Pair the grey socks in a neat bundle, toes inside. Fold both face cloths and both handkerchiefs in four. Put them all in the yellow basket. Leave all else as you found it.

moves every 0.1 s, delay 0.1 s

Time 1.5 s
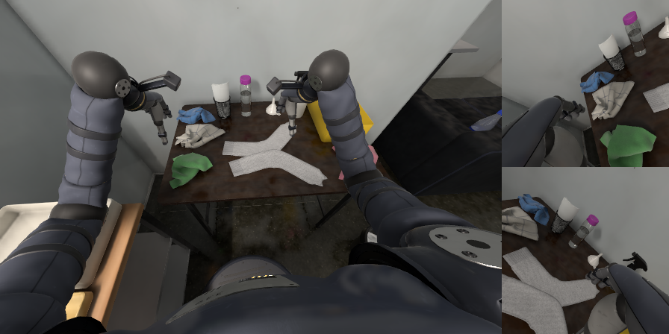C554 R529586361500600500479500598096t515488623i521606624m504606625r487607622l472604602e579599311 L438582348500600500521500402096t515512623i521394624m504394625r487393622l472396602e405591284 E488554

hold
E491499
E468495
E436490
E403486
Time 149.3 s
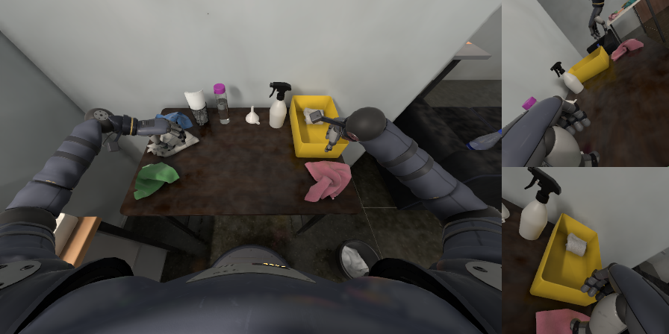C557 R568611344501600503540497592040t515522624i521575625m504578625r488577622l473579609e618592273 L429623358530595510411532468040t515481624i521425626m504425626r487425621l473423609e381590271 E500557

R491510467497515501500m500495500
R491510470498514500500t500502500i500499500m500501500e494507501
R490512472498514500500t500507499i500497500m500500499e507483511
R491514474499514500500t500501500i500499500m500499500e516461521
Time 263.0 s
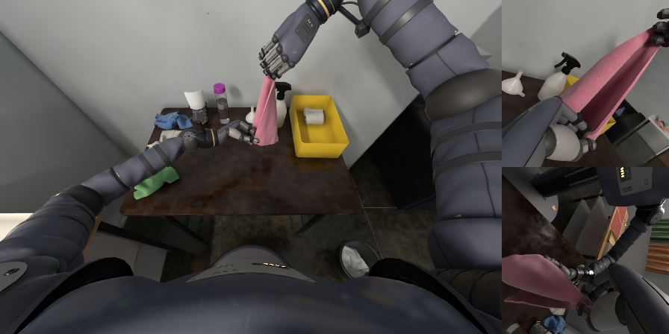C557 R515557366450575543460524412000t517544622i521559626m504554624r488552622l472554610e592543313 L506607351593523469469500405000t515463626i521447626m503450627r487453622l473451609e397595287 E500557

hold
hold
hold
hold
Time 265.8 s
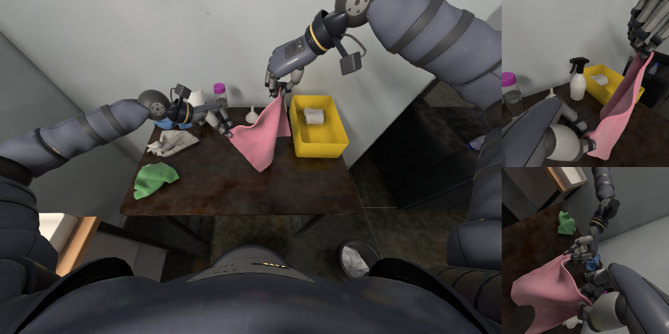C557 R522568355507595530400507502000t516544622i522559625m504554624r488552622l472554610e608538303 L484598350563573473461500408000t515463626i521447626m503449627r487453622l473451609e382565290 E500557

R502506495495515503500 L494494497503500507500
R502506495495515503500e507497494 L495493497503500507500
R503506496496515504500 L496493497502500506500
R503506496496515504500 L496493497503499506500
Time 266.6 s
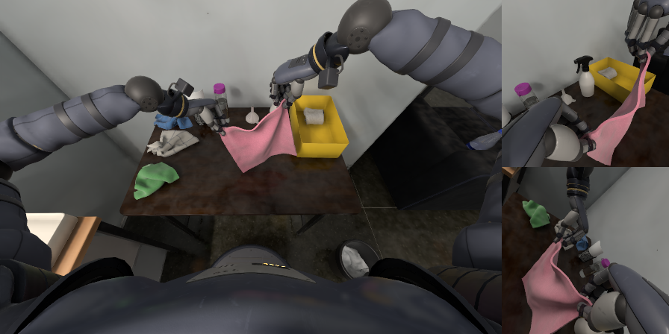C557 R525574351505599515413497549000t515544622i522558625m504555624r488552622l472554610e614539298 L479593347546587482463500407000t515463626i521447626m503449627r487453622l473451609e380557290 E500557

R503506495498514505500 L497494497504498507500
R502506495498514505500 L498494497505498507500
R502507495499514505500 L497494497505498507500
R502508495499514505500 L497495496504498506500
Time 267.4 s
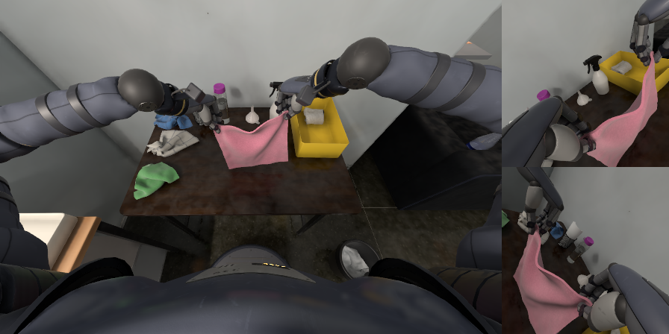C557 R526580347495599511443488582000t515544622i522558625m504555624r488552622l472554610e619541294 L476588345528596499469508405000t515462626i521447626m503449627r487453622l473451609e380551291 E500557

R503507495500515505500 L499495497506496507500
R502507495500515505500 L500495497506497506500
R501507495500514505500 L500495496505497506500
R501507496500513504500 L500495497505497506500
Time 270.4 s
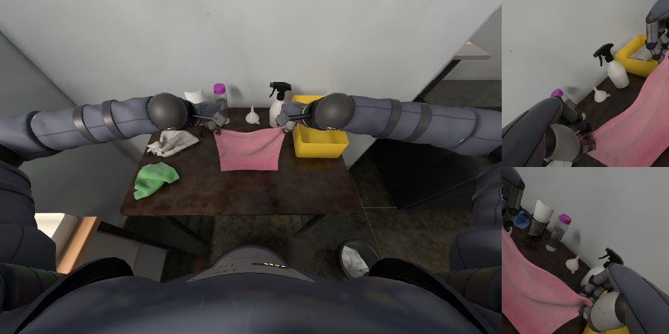C557 R528600354488598514476483596000t515544622i522558625m504555624r488552622l472554610e616553296 L475600355512598515475517405000t515462626i521447626m503449627r487453622l473451609e386556297 E500557

R500516524 L500516524
R500516523 L499516523
R501516523 L499516522
R500517522 L500517522
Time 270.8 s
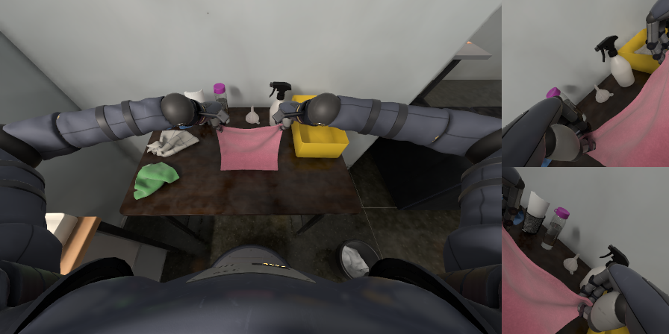C557 R528608365488598514476483596000t515544622i522558625m504555624r488552622l472554610e613556299 L475607365512598515475517405000t515462626i521447626m503449627r487453622l473451609e389559299 E500557

R500517521 L500517522
R500517521 L500517521
R501518521501500500500 L500518520501499500500
R500518520502500501500e491507506 L500517520502499499500e510507506
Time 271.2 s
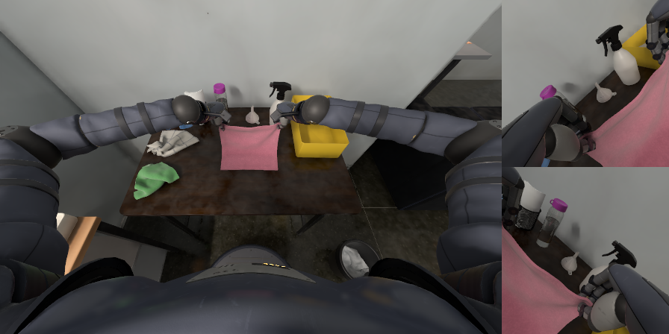C557 R528616375488598514476483595000t515544622i522558625m504555624r488552622l472554610e608560302 L475615375512598515476518405000t515462626i521447626m503449627r487453622l473451609e394563302 E500557

R500518520 L500517521502500499500
R500516519502501500500 L499516520
R500515517 L499515517502500500500
R500511514 L500512513
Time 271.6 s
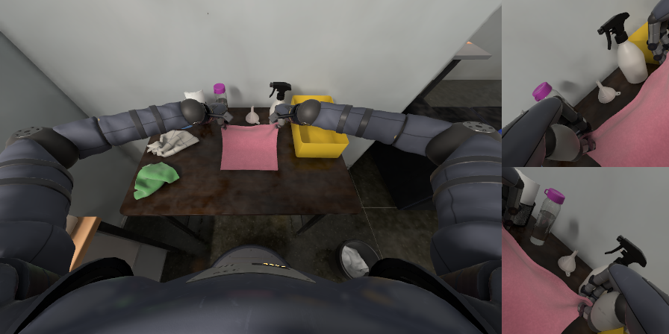C557 R528623383487598516476481595000t515544622i522558625m504555624r488552622l472554610e604564305 L474623384513598517476520405000t515462626i521447626m503449627r487453622l473451609e398566304 E500557

R500508510501500501500 L500509509
R501504505 L500504505
R501501501501500500500
L500499500
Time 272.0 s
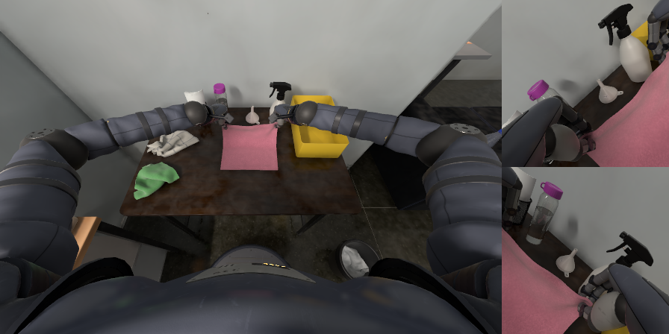C557 R528626386487598518476480595000t515544622i522558625m504555624r488552622l472554610e602565305 L475625386513598518476520405000t515462626i521447626m503449627r487453622l473451609e400568305 E500557

hold
hold
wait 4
R500499495501500500500 L500499495502500499500
R500497489503500501500 L500498489503499499500
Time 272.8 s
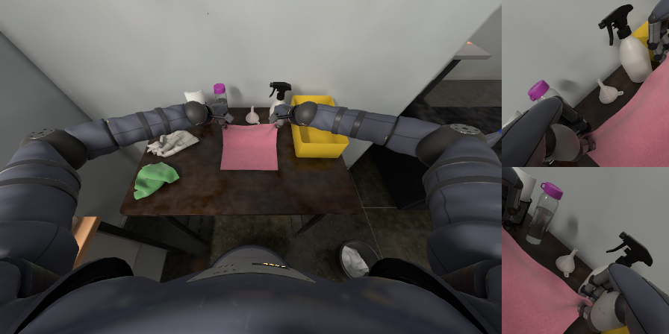C557 R528626386487598518476480595000t515544622i522558625m504555624r488552622l472554610e602565305 L475625386513598518476521405000t515462626i521447626m503449627r487453622l473451609e400568305 E500557

R500496484505501502500 L499497484504499498500
R499497480506501502500 L500497480506500498500
R500499477507501502500 L500499477507499498500e486510485
R500500476507501502500 L500500476507499498500e487510485
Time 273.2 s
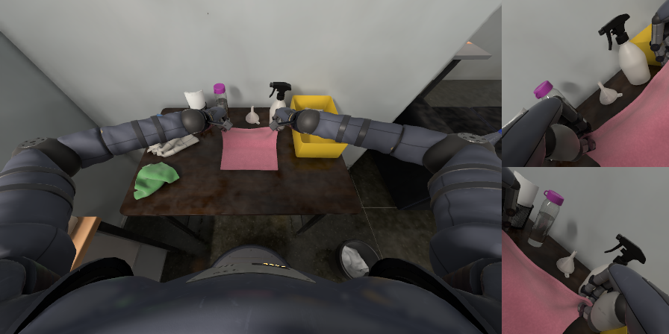C557 R528624378485595526478471593000t515544622i522558625m504555624r488552622l472554610e609570299 L474624379515595526477529407000t515462626i521447626m503449627r487453622l473451609e393572299 E500557

R500502476507500502500e511510486 L500502477507500498500e488512484
R500504476507500502500 L500505477507500498500e490514484
R500508477507501502500 L499508477507499498500
R500511477506501502500 L499511477506499498500
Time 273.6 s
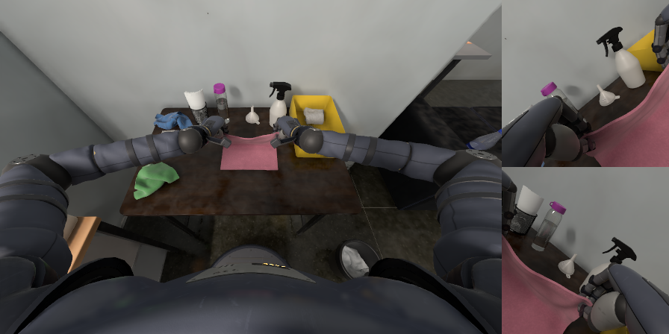C557 R528625368482591536480460590000t515544622i522558625m504555624r488552622l472554610e613576292 L474625369518591537479540411000t515462626i521447626m503449627r487453622l473451609e389578292 E500557

R500513478506501502500 L500513479506499498500
R500514479507500502500 L500515480507499498500
R500515481507500502500 L500516481507500498500
R500516483506501501500 L500516483506500498500t502479493
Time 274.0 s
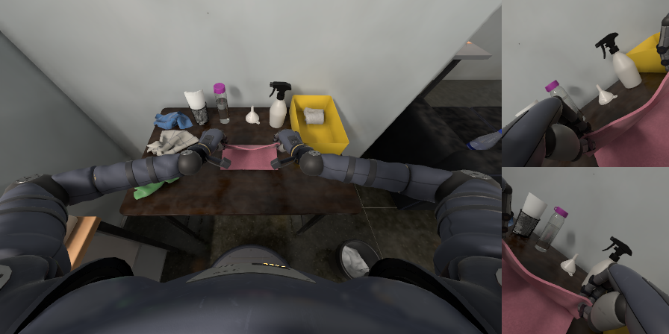C557 R528630360480587544482452586000t515544622i522558625m504555624r488552622l472554610e615582287 L474630361520587545482548414000t515462626i521447626m503449627r487453622l473451609e387584286 E500557

R500518483506501501500e500514487 L500517485506499499500e500513487
R500519484506500502500 L500519485506499499500
R500519487505500502500 L500519486505500498500
R500519489504500501500 L500519488504500499500
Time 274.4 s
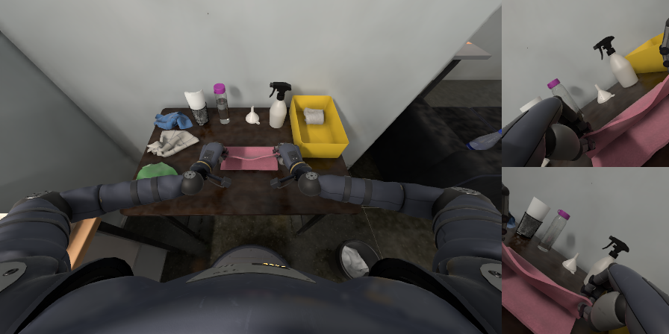C557 R528639352478582553484443581000t515544622i522558625m504555624r488552622l472554610e615591279 L474639353522582554484557420000t515462626i521447626m503449627r487453622l473451609e387593277 E500557

R500515492504501501500 L500515492504500499500
R500511494503501501500 L500512495503500499500
R500506497 L500506498
hold
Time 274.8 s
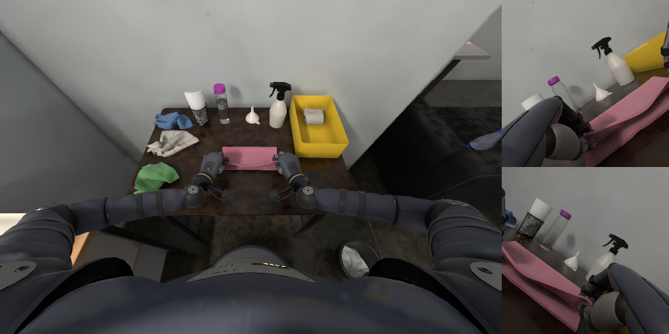C557 R528644349478579558485439578000t515544622i522558625m504555624r488552622l472554610e614595276 L474645350523578558485561423000t515462626i521447626m503449627r487453622l473451609e388597274 E500557

L500500500
hold
Rm501497499 Lm501506496
R500499499t501501500i499497499m501500500r500504500l500504500 L500498499t501487495i499506497m501501497r500496501l499496501
R500497497t501491502i499503500m500506501r500509500l500507500 L500497497t500501498i500495499m501491499r500489501l498486501
R500496494t500484503i499508500m500510501r500513500l499512500 L500495494t500510499i500488500m501485500r500485501l499484500
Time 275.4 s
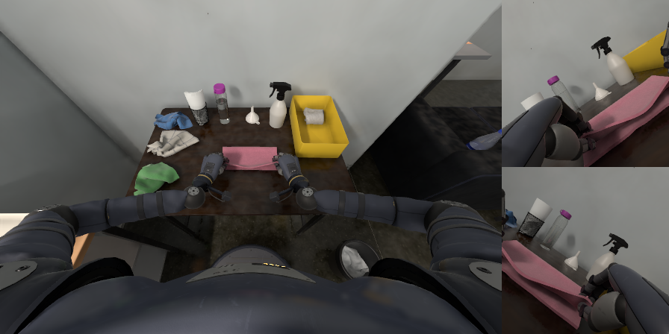C557 R528644349478579558485439578000t515543622i521558625m504556625r488554622l472556610e614595276 L474644350523578558485561423000t515461625i521446626m503447627r487451622l472449610e388596274 E500557

R500494490t500484502i500508500m500510500r500512500l500510500 L500494490t500513499i500487499m501487499r500483501l500484500
R501492487t500490501m500506500r500507500l501508500 L500492487i500491499r500490499l502493499
R501490485 L499490485t500505500i500497499m500498499l501496499
R502486486e508493497 L498487486t500501500e492493497
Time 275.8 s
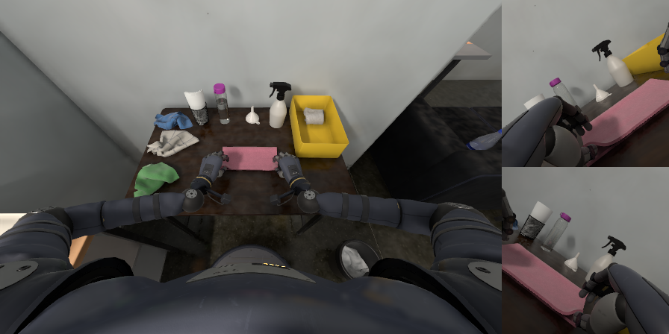C557 R528641344478579558485439578024t515527624i521566625m504566625r488567622l472567610e616594273 L474641345523578558485561423025t515473624i521433625m504433625r487434622l472432609e386595272 E500557

R503484489e508491499 L497484489l500499500
R502490494 L498489494
hold
R500500500
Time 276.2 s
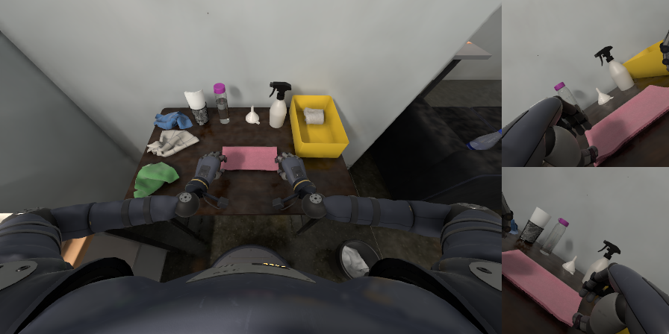C557 R529636340478579558485439578025t515527624i521567625m504566625r488567622l473568610e619591273 L474636341523578558485561423025t515473624i521433625m504433625r487433622l472431609e383593271 E500557

hold
R500499500 L499500500
R500497502497499499500 L498498500498499501500
R499494503493499497500 L496496500496499502500
R498491505489499496500 L494493501494499502500
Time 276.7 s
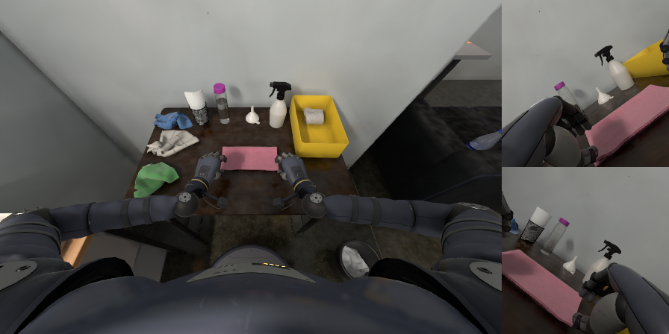C557 R529635340478581555484442580025t515527624i521567625m504566625r488567622l473568610e619589275 L473635341522580556485560421025t515473624i521433625m504433625r487433622l472431609e383592272 E500557

R497489506486498495500t500498500i500502500m500502500r500502500l500502500 L493491501492500503500t500502500i500498500m500498500r501498500l500498500
R496488506485497494500 L492491501490500503500
R496487507484497493500 L491490500490499503500r500498500
R496488507484496493500 L491490500490499504500
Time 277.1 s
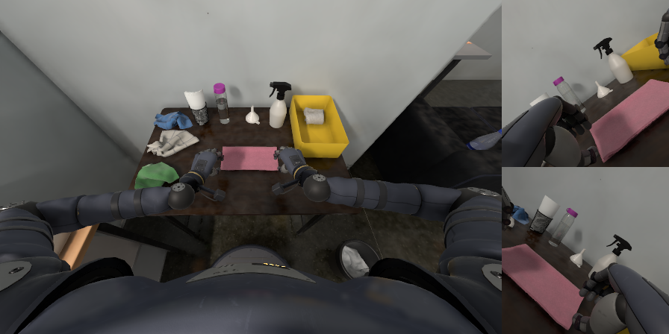C557 R527631342484592536477461589028t515525624i521568625m504568625r488568622l473570610e618582283 L469632341518587546483548414028t515475624i521432625m504432625r488432622l472430609e380585274 E500557

R495489506485496494500e493476524 L491491501490499504500
R495490506486496494500 L491491501491499503500
R495491507487495494500t500497500i500502500m500503500r500503500l500503500 L491491500492498503500t500502500i500497500m500498500r500497500l500497500
R494492506489495495500 L491492500492498503500
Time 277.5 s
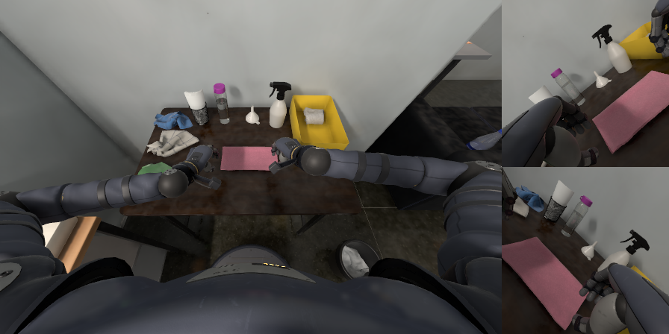C557 R526627344492599514469484594029t515525624i521569625m504568625r488569622l473570610e614572293 L465628341512594533482535408029t515475624i521431625m504431625r487431622l472429609e378579277 E500557

R494494506491495495500t500498500i500502500 L492494500492499502500t500502500m500498500
R494495506493495496500 L492495500493499502500
R494497505496495497500 L492495500495499502500t500504500i500497500m500496500r500497500l500496500
R494498505498494497500 L492496500496499502500
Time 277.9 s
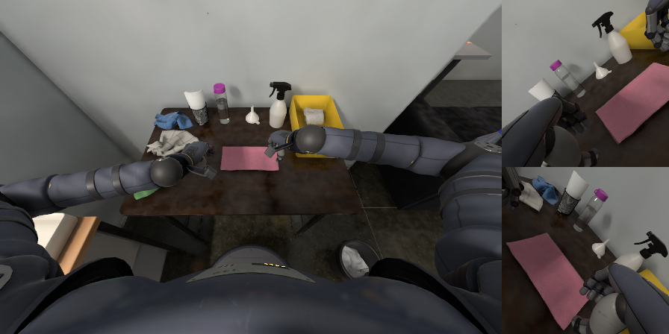C557 R523624347498600501461498592033t515523624i521571625m504571625r488572622l473573610e610568298 L461626340508597523483524404033t515477624i521428625m504429625r487428622l472427609e377575277 E500557

R495499505500494498500 L492497500496498502500
R494500505501494499500 L492498499496498502500
R494500505501493499500t500498500i500502500m500502500r500502500l500503500 L493498499496498501500e497491501
R493500505501492499500 L493498500496498501500
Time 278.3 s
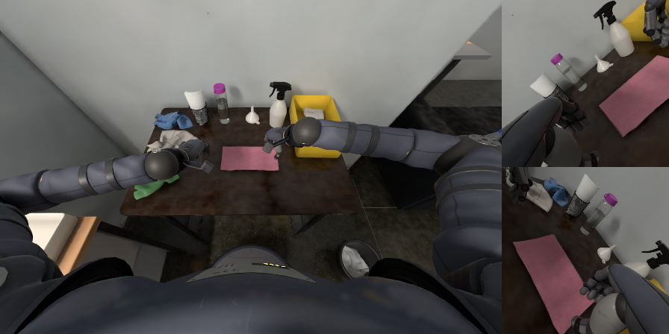C557 R521624349501600501452500588034t515523624i521571625m504571625r488572622l473573610e608567301 L458625340505598517485517403040t515480624i521426625m504426625r487425622l472423609e376572278 E500557

R493500505500491499500t500498500i500502500 L492498500497498501500
R492501505500490499500 L492499500497499501500
R492501505501490500500 L492499499497499501500
R492502504500489500500 L493498499497498501500
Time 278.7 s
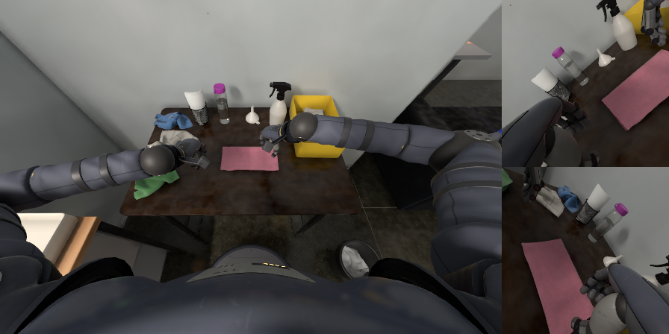C557 R518624351503600501441500581037t515521624i521573625m504573625r488574622l473576610e606566302 L454624339504599512487513402040t515480624i521426625m504426625r487425622l472423609e375570277 E500557

R492501504500488500500t500497500i500503500m500503500r500503500l500503500 L494498500497498501500
R491502506500488500500 L493498500497498501500
R491503506500487500500t500497500e494494506 L492499499497498501500
R490503505500486501500 L493499499497498501500
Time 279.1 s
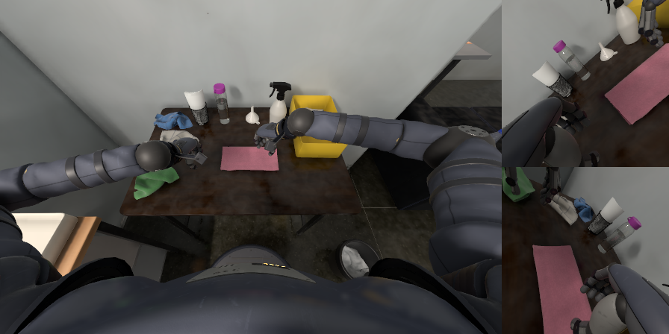C557 R514625353503600502428501569042t515519624i521575625m504575625r488576622l473578610e604565304 L451624339502600508490508401040t515480624i521426625m504426625r487425622l472423609e374568277 E500557

R490503505500486501500 L493499499497498501500
R491505505500485500500 L493499499498498501500
R490505505499484500500 L494499500498498500500
R489505505499484500500 L494499499498498500500
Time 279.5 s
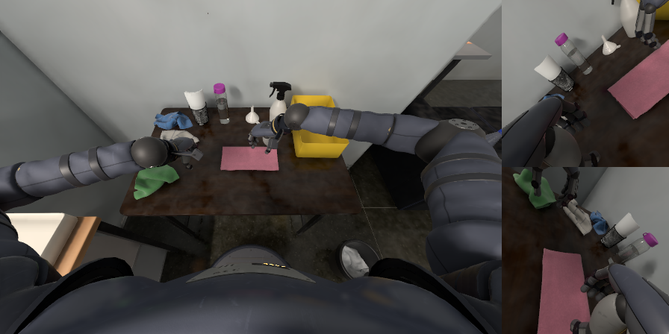C557 R509627356502600502413501549044t515517624i521576625m504576625r488576622l473579610e599564308 L448623338500600504493504400040t515480624i521426625m504426625r487425622l472423609e373567276 E500557

R489506505500483501500 L493499499499498501500
R489508505500483501500 L493499499499497501500
R489508506499483500500 L494499499499497500500
R489508505499483500500 L495500499499498500500
